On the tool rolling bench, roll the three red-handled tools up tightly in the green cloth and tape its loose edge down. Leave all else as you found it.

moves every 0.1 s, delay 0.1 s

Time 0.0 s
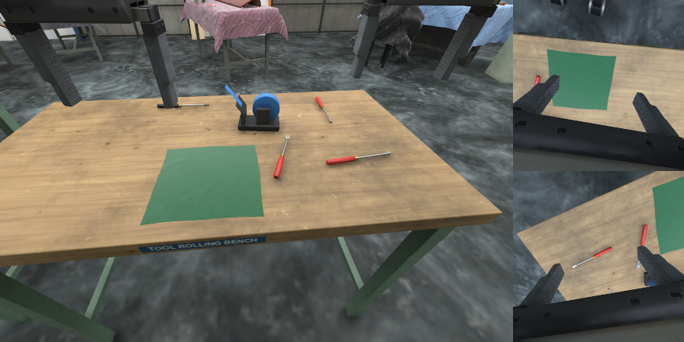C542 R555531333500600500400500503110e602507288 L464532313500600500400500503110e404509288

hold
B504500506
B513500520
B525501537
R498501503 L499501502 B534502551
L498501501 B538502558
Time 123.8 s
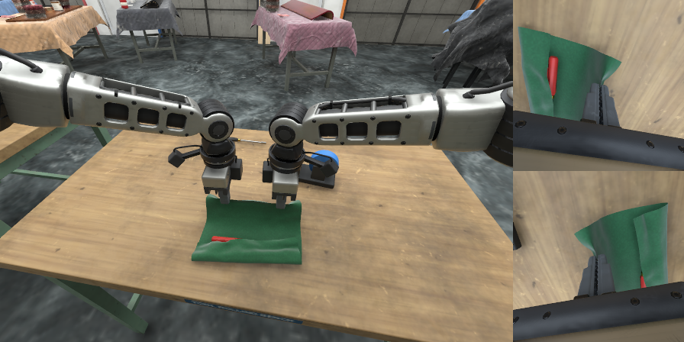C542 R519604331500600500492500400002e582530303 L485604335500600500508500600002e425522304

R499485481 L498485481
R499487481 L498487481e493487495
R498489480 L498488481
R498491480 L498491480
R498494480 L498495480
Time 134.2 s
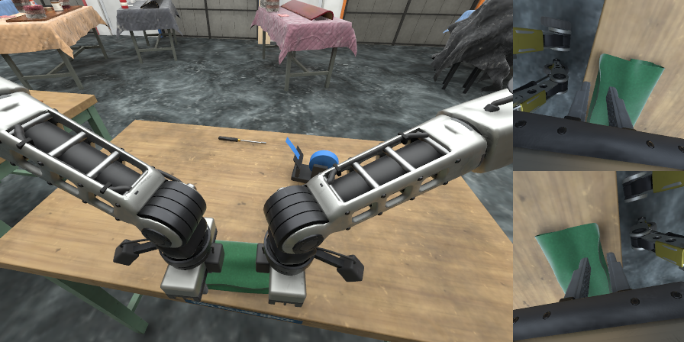C542 R517608290500600500492500400026e584527302 L480608292500600499508501600026e418517300

R512493511489500501500 L489492515490500501500
R512494512490500501500 L489494516490500501500e491497494
R507496507 L494496510494500501500e496498497
R502498502 L498498503e499500500
R500500500500500500500 L499500500
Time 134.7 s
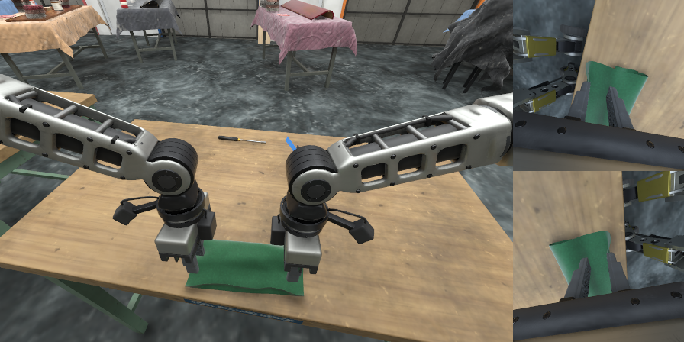C542 R521605295498599486493486401026e590527299 L476605298499599486508514599026e414516297

R500501500
hold
hold
R495504506503500499494 L509503504502500499494
R490508512505500499500 L517507507505500499500
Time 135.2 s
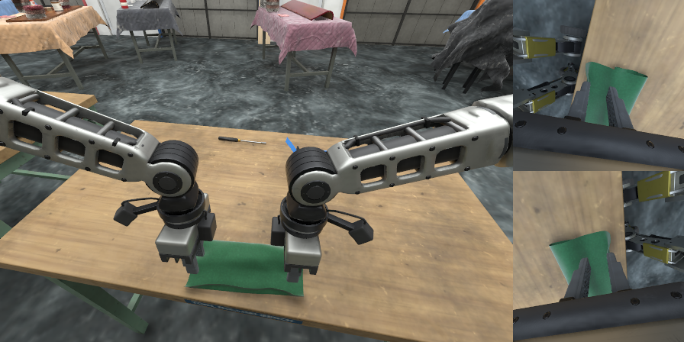C542 R520606296499599488492488401020e589528300 L477606299499599488508512599020e415517298

R489510513506500499494 L518509509506500500494
R491509512506500499500 L517509508506500499500
R493509511506500500495 L513508507506500499495
R494509509506500500500 L510507506506500500500
R496509507504500500497e492500503 L508508505504500500497e512500504
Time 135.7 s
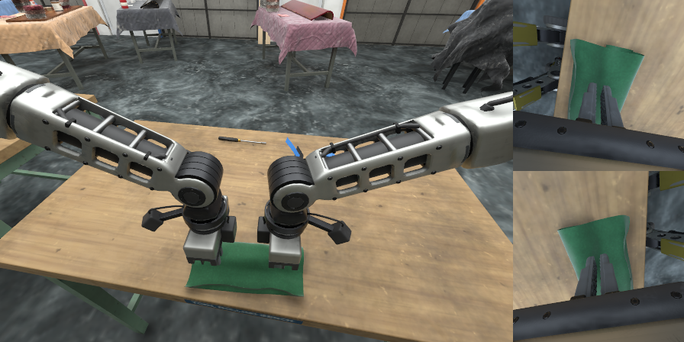C542 R516612302500600499492499400007e583530303 L485611303499600499508501600008e424519303

R497509506 L506508504
R498508504 L503506503
R498506503 L502505502
R499505502 L501505501
R500504500 L501504500
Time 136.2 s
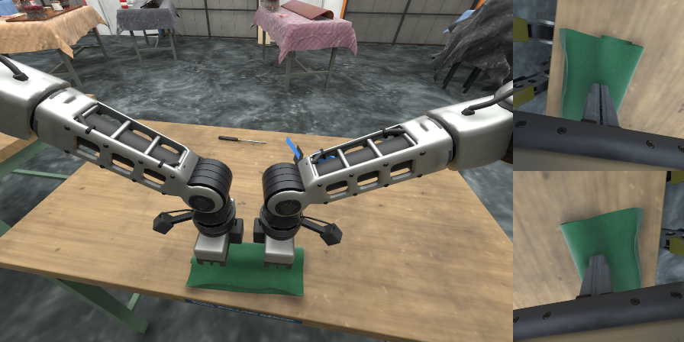C542 R514615304500600500492500400000e581531303 L487614304500600500508500600001e427520304

L500502499
R500501499 L500501499
L500501500
hold
hold
hold
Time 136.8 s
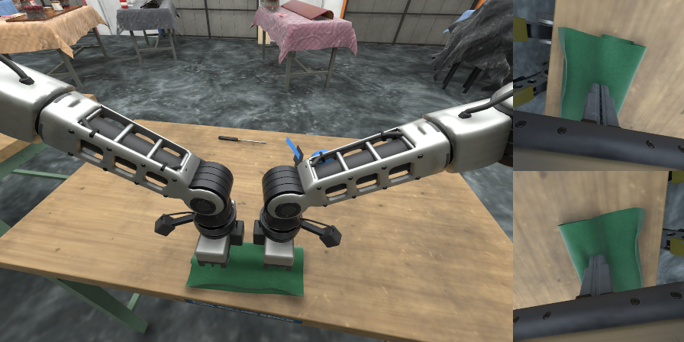C542 R514616304500600500492500400000e581531303 L488615304500600500508500600001e427520304

R500501500 L500501500
R501502501 L500502500
L500501501
R500500502 L500501502
R500500504 L500501504
R500501505 L501501504
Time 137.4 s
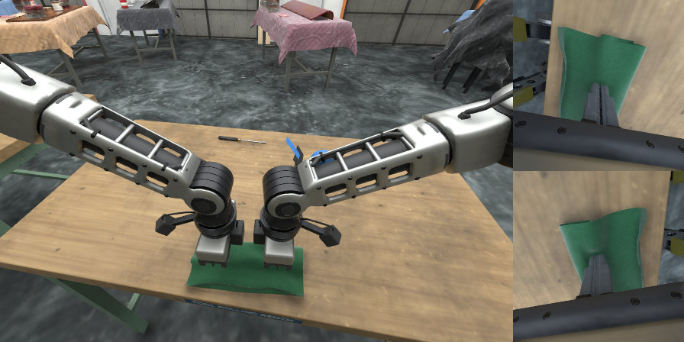C542 R515616305500600500492500400000e581532303 L488615305500600500508500600001e427520305

R501501506 L501501505
R501500506 L501500507
R501499508500500500497 L501500509
R501500509 L501502509
R501500510 L501501510
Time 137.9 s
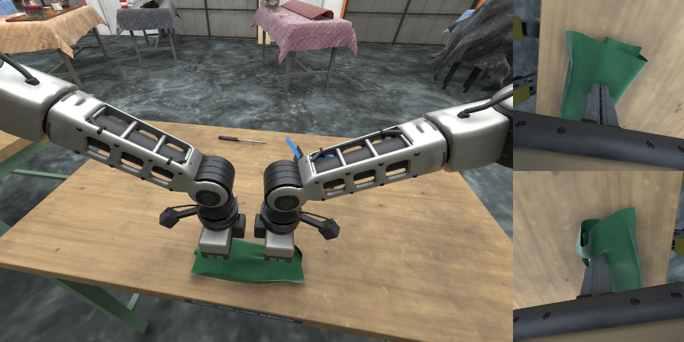C542 R515616309500600501492501400000e581532303 L488615309500600500508500600001e428521305

R501501511 L501501511
R502501512 L501501513
R502500512 L501501513
R502500508 L501501508
L500501503500500500500
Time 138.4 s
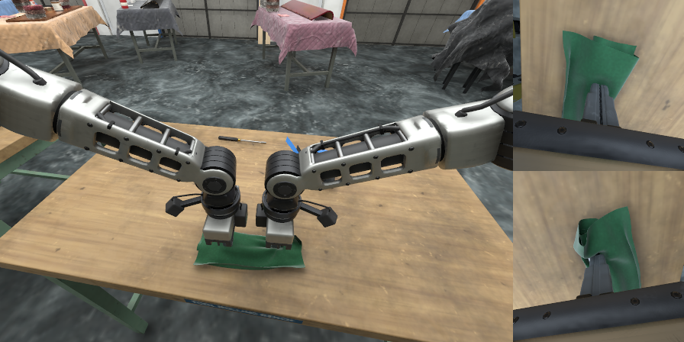C542 R516616314500600500492500400000e581533303 L489615314500600500508500600001e428522305

hold
hold
hold
hold
hold
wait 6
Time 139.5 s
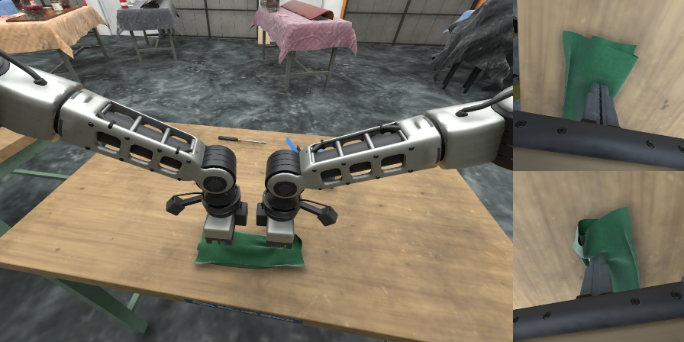C542 R516616314500600501492500400000e581533303 L489615315500600500508500600001e428522305

hold
hold
hold
hold
hold
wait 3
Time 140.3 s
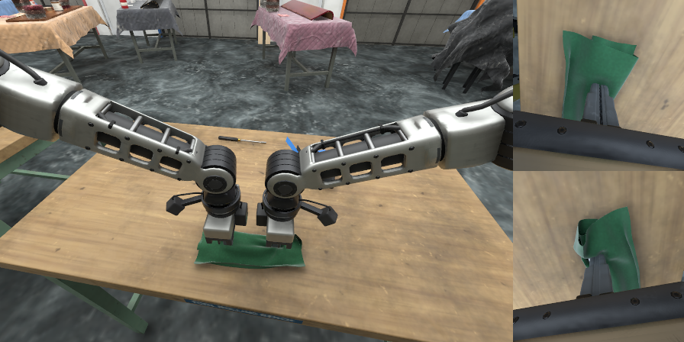C542 R516616314500600501492500400000e581533303 L489615315500600500508500600001e428522305

hold
hold
hold
hold
hold
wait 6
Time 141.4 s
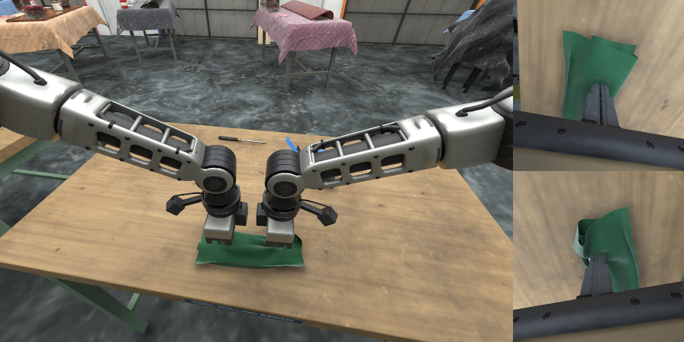C542 R516616314500600501492500400000e581533303 L489615315500600500508500600001e428522305

hold
hold
hold
hold
hold
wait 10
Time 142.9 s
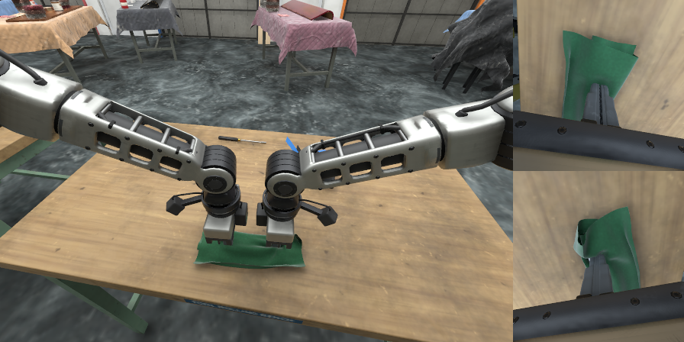C542 R516616314500600501492501400000e581533303 L489615315500600500508500600001e428522305

hold
hold
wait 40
R500500501
R500498501
R500497500
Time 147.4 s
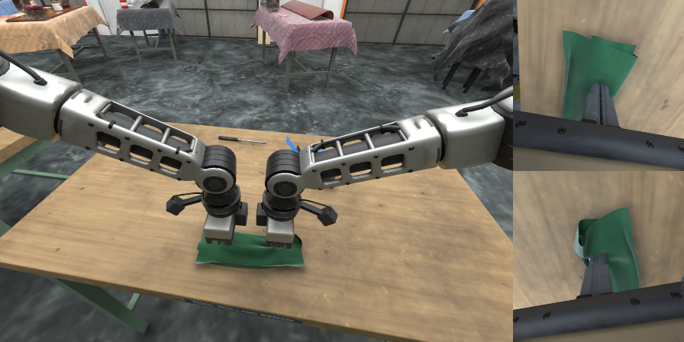C542 R516616314500600500492500400000e581532303 L489615315500600500508500600001e428522305

R500496500
R500494500
R499493500
R499491500
R500489500
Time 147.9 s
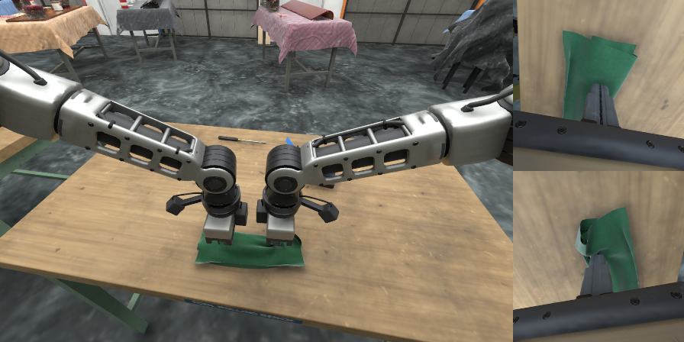C542 R516613314500600501492501400000e582531303 L489615315500600500508500600001e428522305

R500487499
R500487498e501490499
R500492498
R500498499
hold
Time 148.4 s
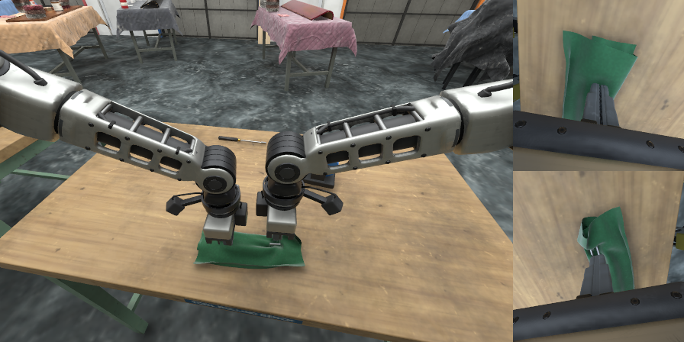C542 R516608314500600501492501400000e582527303 L489615315500600500508500600001e428522305

hold
hold
hold
hold
hold
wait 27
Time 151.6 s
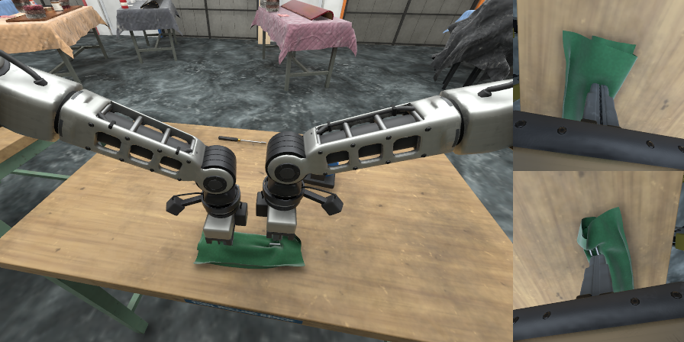C542 R516608314500600501492501400000e582527303 L489615315500600500508500600001e428522305

hold
hold
hold
hold
hold
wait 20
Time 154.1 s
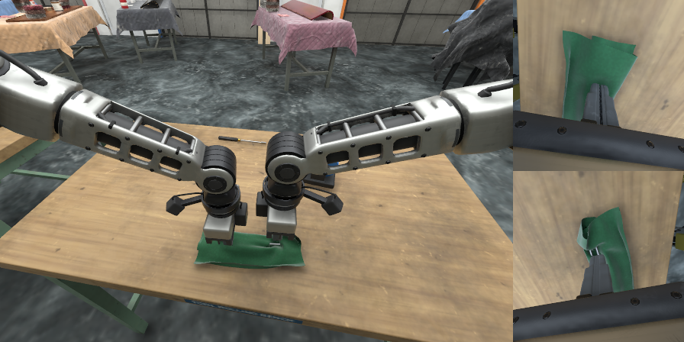C542 R516608314500600501492501400000e582527303 L489615315500600500508500600001e428522305

hold
hold
hold
hold
hold
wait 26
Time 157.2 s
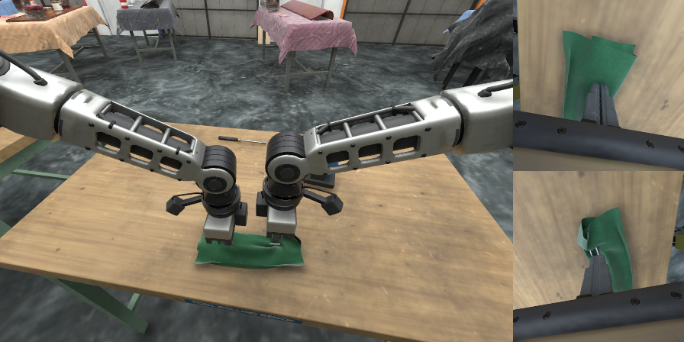C542 R516608314500600501492501400000e582527303 L489615315500600500508500600001e428522305

hold
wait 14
R498501494499500500514
R496501487499500500516
R496502485500500500500
R497503486500500500505
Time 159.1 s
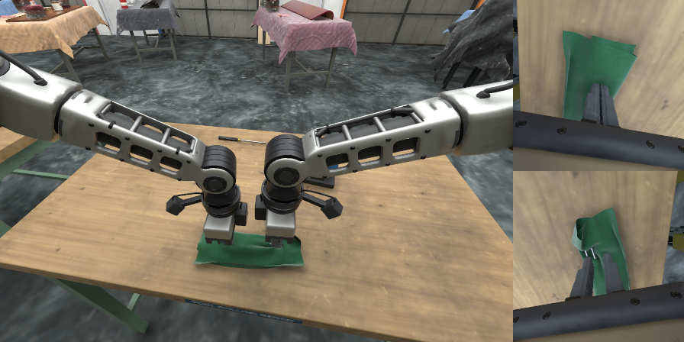C542 R515608310500600500492500400016e582528303 L489615315500600500508500600001e428522305

R498506485500500500500
R498508485500500500505
R498510487
R499511489
R500511494
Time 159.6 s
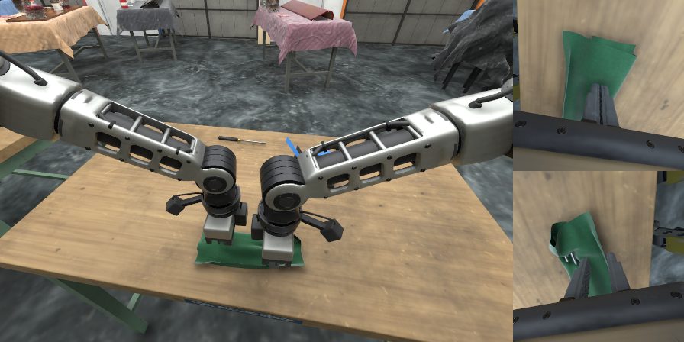C542 R514612302500600500492500400026e580530303 L489615315500600500508500600001e428522305

R500510497
R499509499
R499509499e496502501
R500507500
R500504501
